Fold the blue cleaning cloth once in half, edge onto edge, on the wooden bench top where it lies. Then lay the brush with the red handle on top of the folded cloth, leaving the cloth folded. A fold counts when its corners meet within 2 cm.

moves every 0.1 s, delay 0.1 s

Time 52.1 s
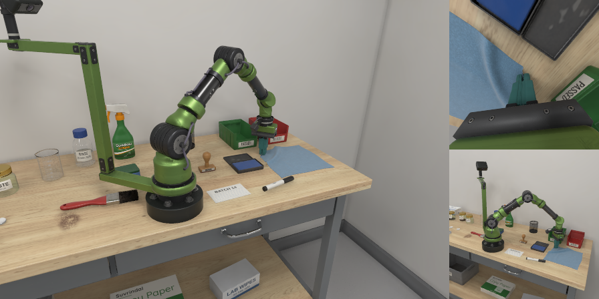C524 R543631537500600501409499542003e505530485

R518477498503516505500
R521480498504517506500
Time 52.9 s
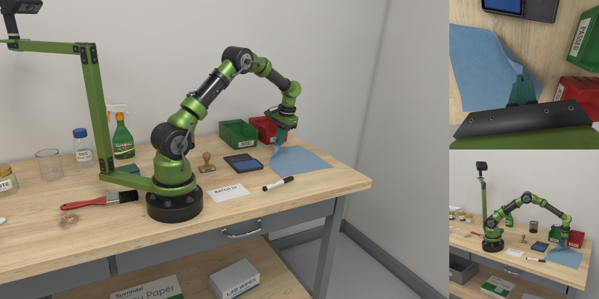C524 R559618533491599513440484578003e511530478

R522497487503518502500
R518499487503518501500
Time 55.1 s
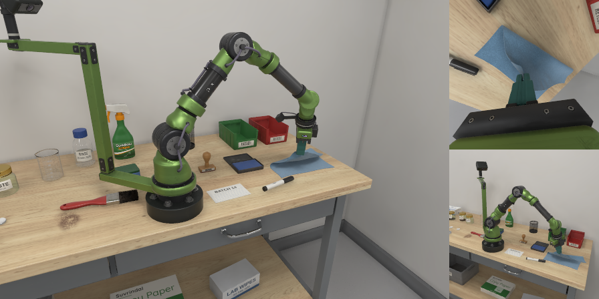C524 R572616502506595530520469593003e508518462

R470513489
R472518494500501500500
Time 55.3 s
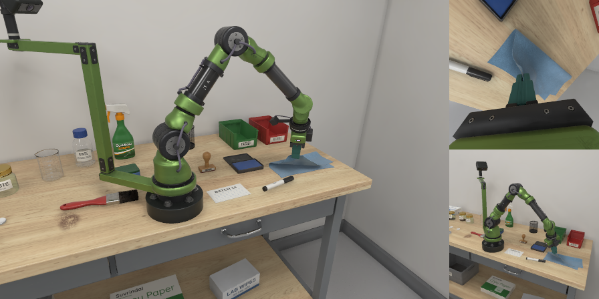C524 R566618498508594533524466591003e504515458

R480520495
R489519494
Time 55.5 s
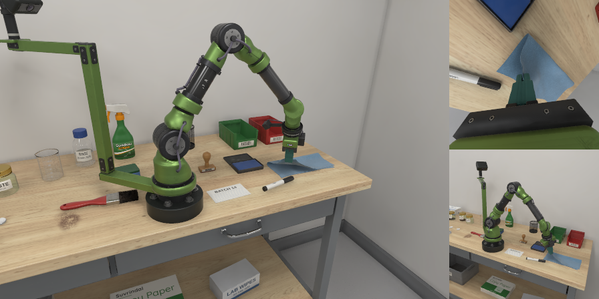C524 R559622497508594533524466591003e503514458

R495517494
R497515495500500500518
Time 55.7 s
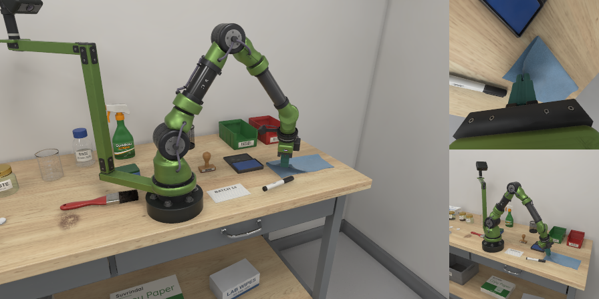C524 R557626495509594533524466591003e504514457

R498509497
hold
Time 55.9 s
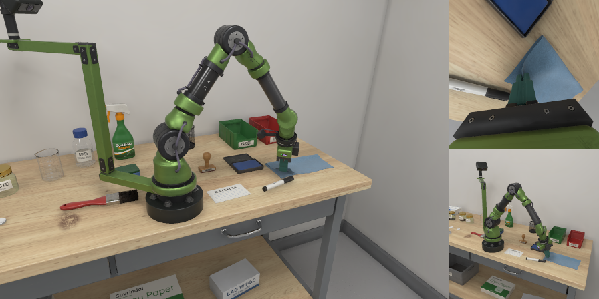C524 R556629494509594533524466591003e505515457

hold
hold
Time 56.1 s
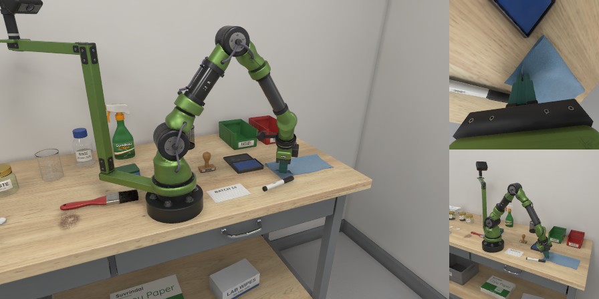C524 R556630494509594533524466591005e506515457

hold
R500500500499500500500
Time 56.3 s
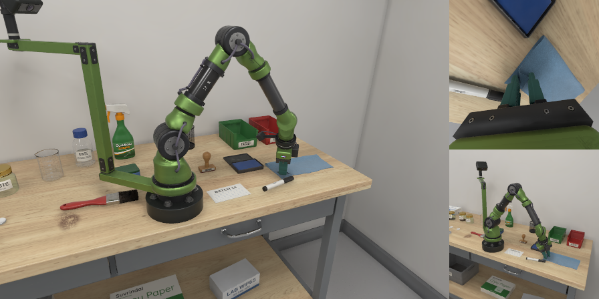C524 R556630494509594533524466591021e506515457

R500500499494500502500
R500500497489500503500
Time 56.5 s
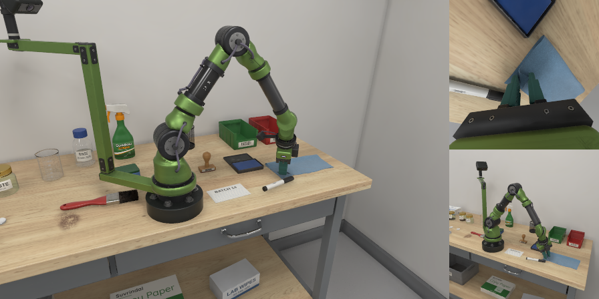C524 R556630494509594532524467591021e506515457

R498501493486500504500
R497503490485500504500
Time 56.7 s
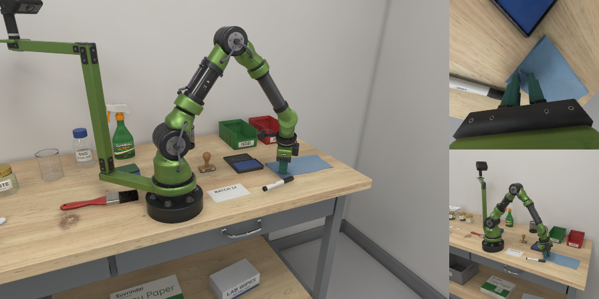C524 R556630493506597525525474593021e504516461

R496504489484500504500
R495504489485500504500
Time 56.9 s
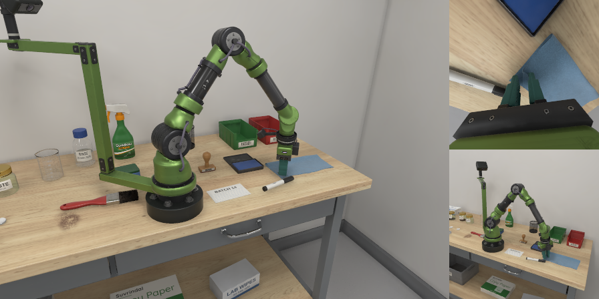C524 R555630491503599514525485596021e503517466

R496502490491500502500
R497502492
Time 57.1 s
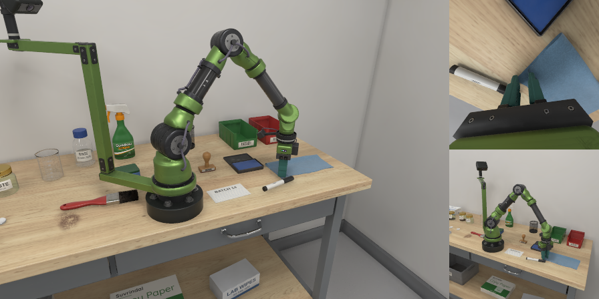C524 R554631489500600503526497597021e502518471

R498503495499500500500
R499503498
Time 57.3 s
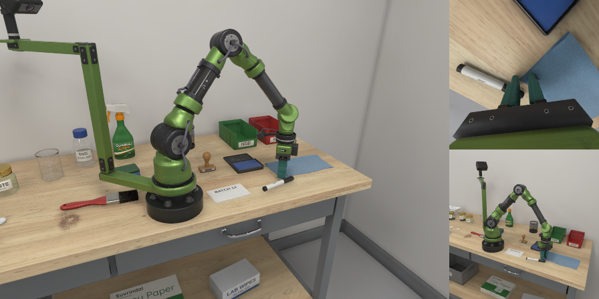C524 R554632487500600500526500597021e502518471

R499495499
R499485499
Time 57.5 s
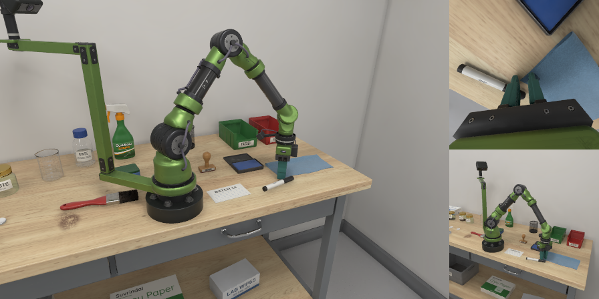C524 R553632487500600499526501597021e502518471

R500475500
R500471500
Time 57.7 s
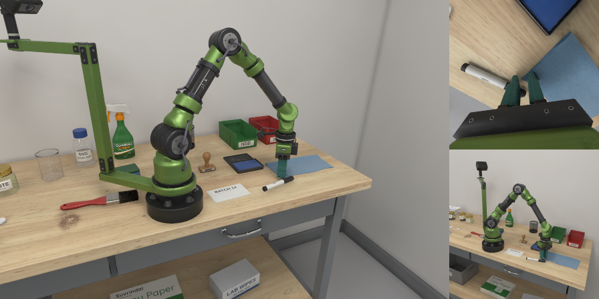C524 R553629486500600500526500597021e500517470

R500480500
hold
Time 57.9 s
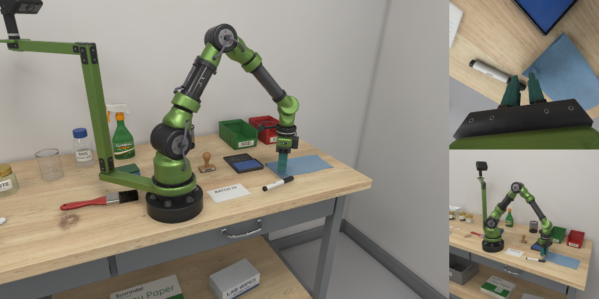C524 R553623486500600500526500597021e497514468

R500499500
hold
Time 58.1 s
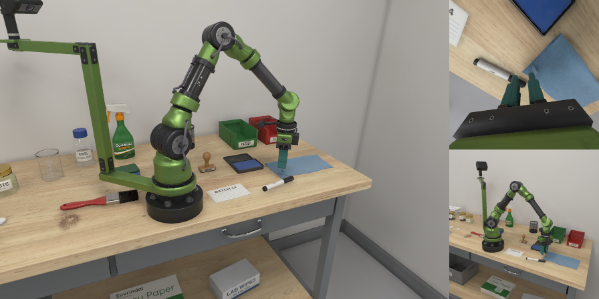C524 R553621486500600500526501597021e497514468

R501500502
R504501508500502500500
R506502515500504500500e507506505
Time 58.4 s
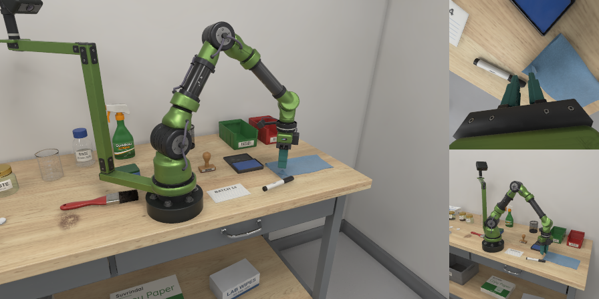C524 R553621487500600500526500597021e497514468

R510504524501507500500e509510511
R512506530501508500500e510514517
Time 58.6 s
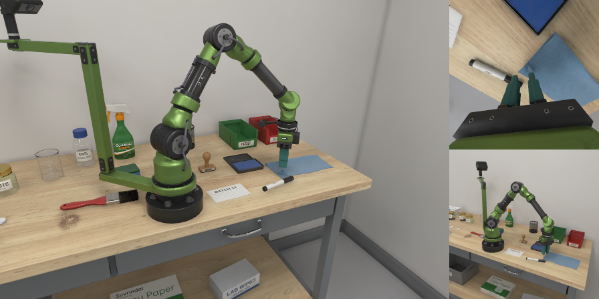C524 R555622490500600499528501596021e498515469

R510513527500506500500
R507519518500504500500
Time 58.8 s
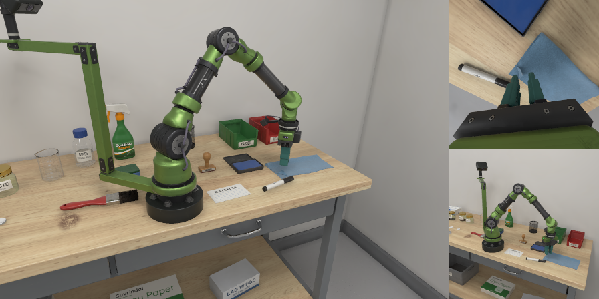C524 R557623496500600500534500594021e500518473

R504519509
R501515503
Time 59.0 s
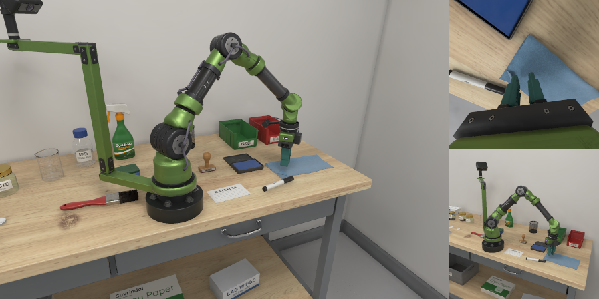C524 R559627500499600500537500593021e503522476

R499509497
R498503493
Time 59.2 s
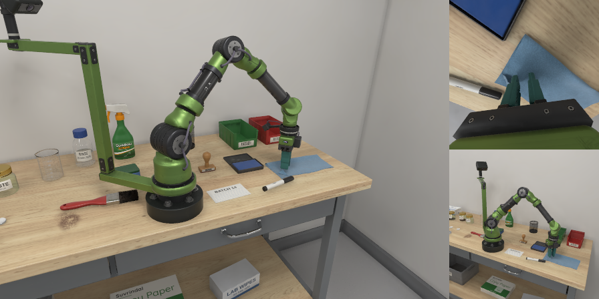C524 R559630501500600500538500593021e504523478

R497498492
R497497492
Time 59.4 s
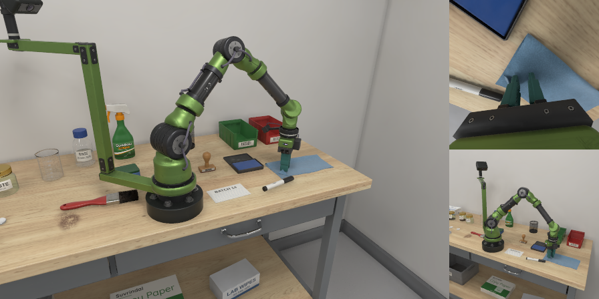C524 R559631500500600500537500593021e504523477

R496497491
R497498491
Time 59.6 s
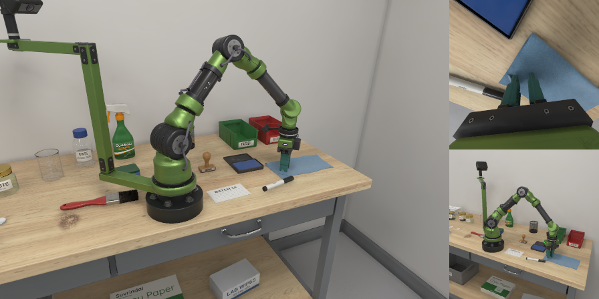C524 R558630498500600500537500593021e503522476

R497500492
R497502493
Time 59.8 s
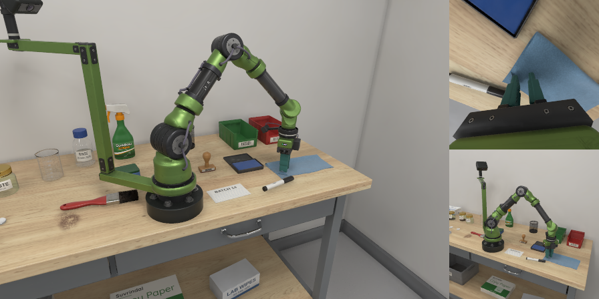C524 R557630496500600500538500593021e503521475

R497504493
R497505493
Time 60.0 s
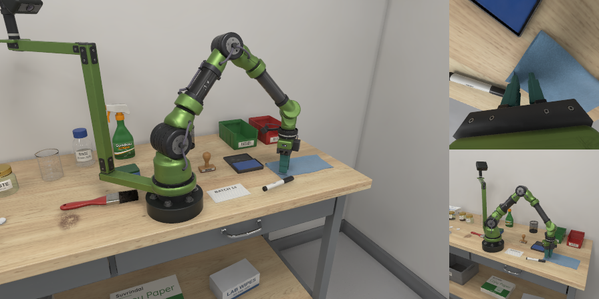C524 R557630494500600500538500593021e503520474

R498504494
R498504495
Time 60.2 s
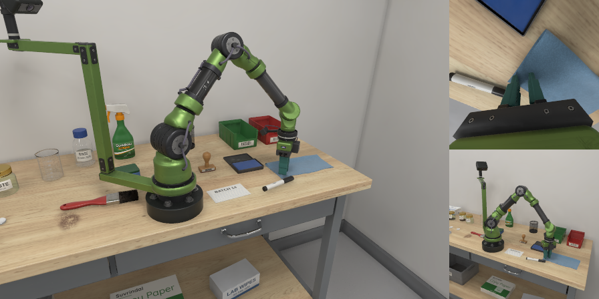C524 R556631493500600500537500593021e503520474

R499503497
hold
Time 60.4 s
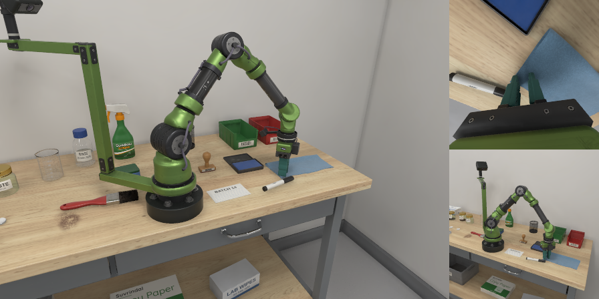C524 R556632492500600500537500593021e503520474

R500494500
R499486500
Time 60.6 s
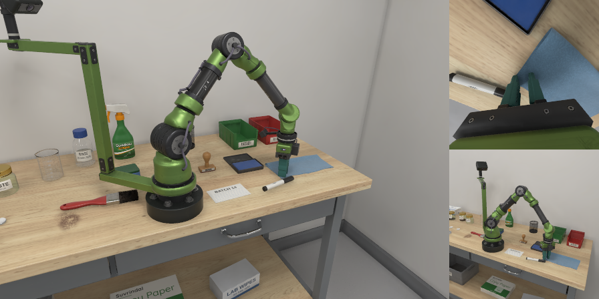C524 R555632492500600500537500593021e503520474

R500476500
R500472500
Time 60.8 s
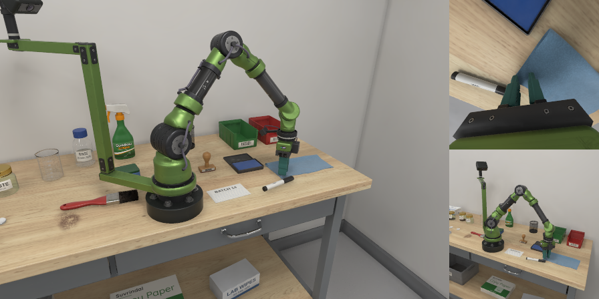C524 R555630492500600500537500593021e502519473

R500480500
hold
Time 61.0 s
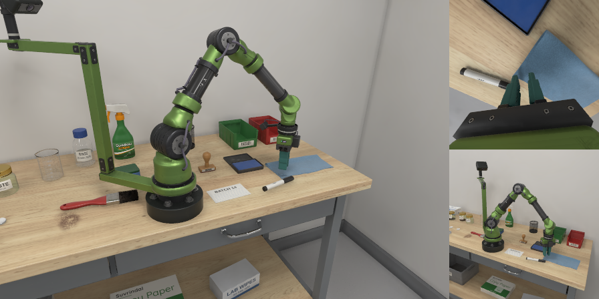C524 R555624492500600500537500593021e499517471

hold
R500500500
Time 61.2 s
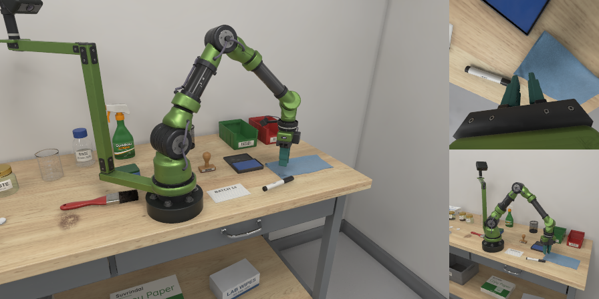C524 R555622492500600500538500593021e498516470

R499498500
R495492501
R488484501500499500500
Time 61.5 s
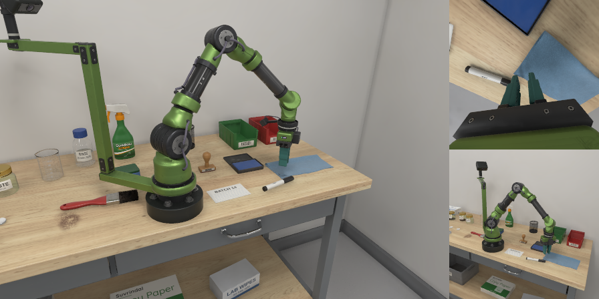C524 R555621492500600500537500593021e498516470

R477475502500498500500
R467468503500497500500
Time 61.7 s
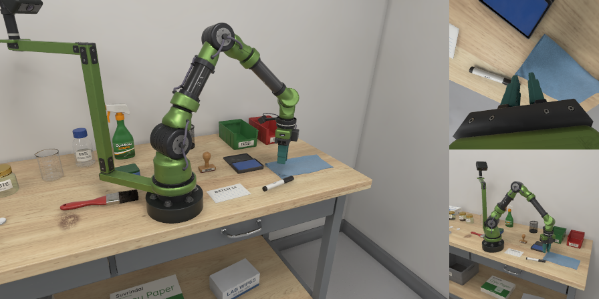C524 R553618492500600500537500593021e495514469

R462464503500496500500
R460464503500496500500
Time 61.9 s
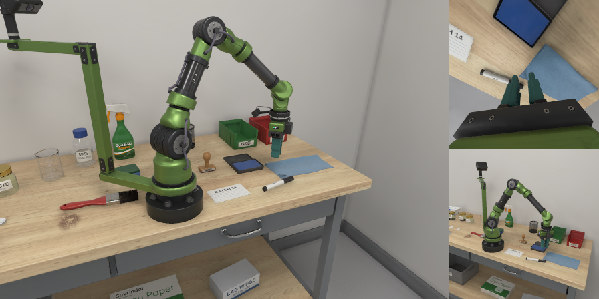C524 R546611493500600500535500594021e488509465

R458464502500496501500
R457464501499496501500
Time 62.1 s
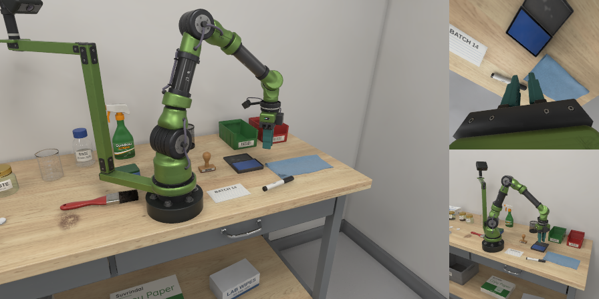C524 R538604493501600501532499595021e481505458

R457465501499496501500
R457465500500495501500
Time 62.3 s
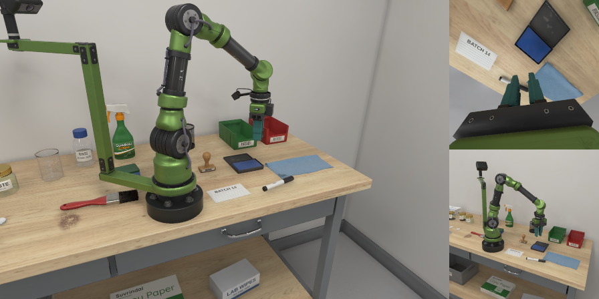C524 R529596493500600501529499596021e474503451

R457465498500495500500
R457465497499495500503
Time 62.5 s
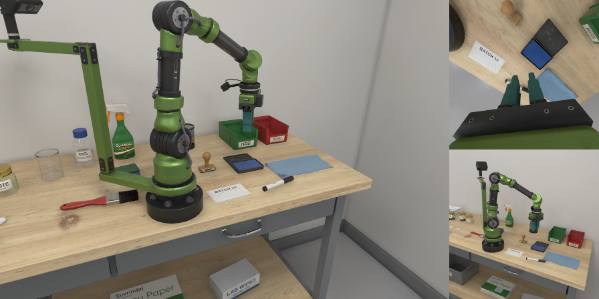C524 R519588493500600501526499597021e468502443

R458465495499495501500
R458466492500495501505
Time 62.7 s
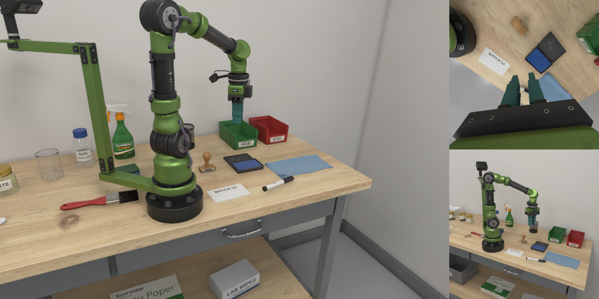C524 R510581493501600500522499598021e463502434

R457466489500495501500
R457467486499494501503
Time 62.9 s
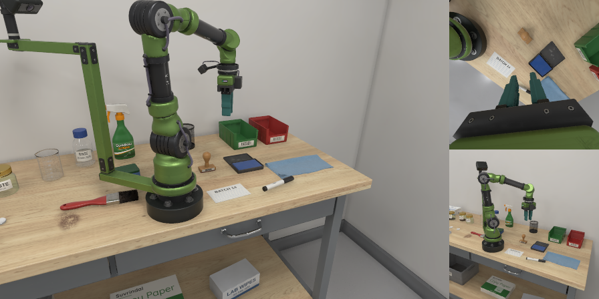C524 R502574491501600501519499598026e460503426

R459468482499494501500
R460469477500494501503
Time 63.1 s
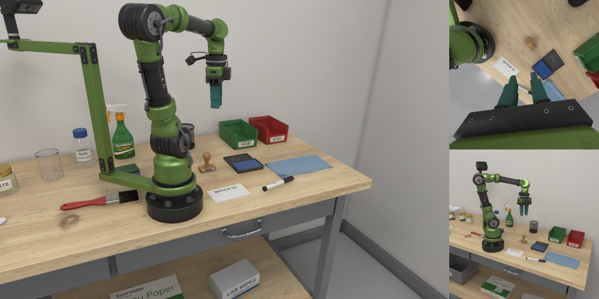C524 R493567488500600500515500599029e457505419

R462470472500494500500
R464472469499493500504
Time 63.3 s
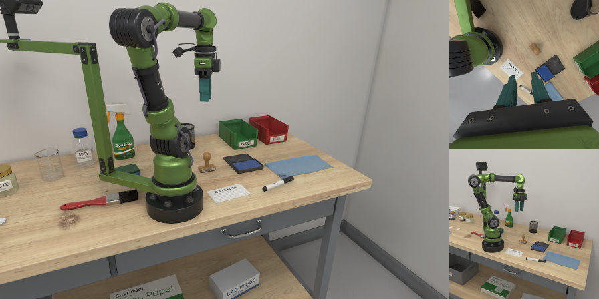C524 R484560483500600501510499599032e454508411

R466475465499493501500
R467478461499494501503
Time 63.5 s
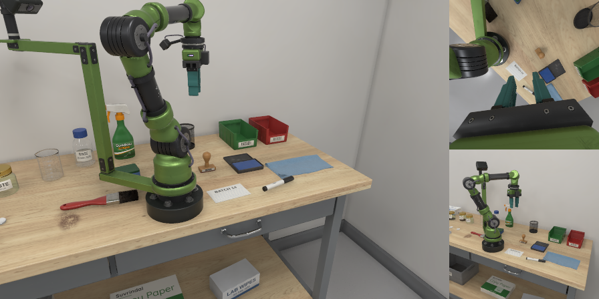C524 R476554477501600501505499600036e452512404

R468481459500494501500
R468484457500494501504
